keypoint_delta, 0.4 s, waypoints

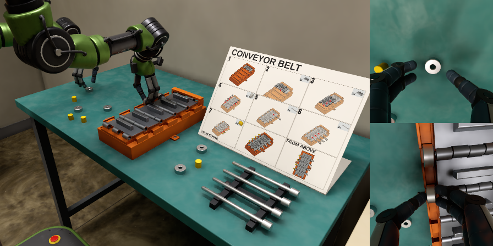R -133 458 977, 7 99 -7, 74 -10 -66, 11, tips 0 -15 145, 12 14 146, -12 13 146. L -412 494 1218, -3 100 -5, 45 6 89, 48, tips 0 33 146, 12 -32 146, -12 -32 147. Base. Camera 1379, 0 50 87, 100 0 0

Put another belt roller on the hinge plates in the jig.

R501482500493501505506500494t500497500i500503500m500505500 L500526502499499496502500505t500498500i500502500m500502500 B500500500
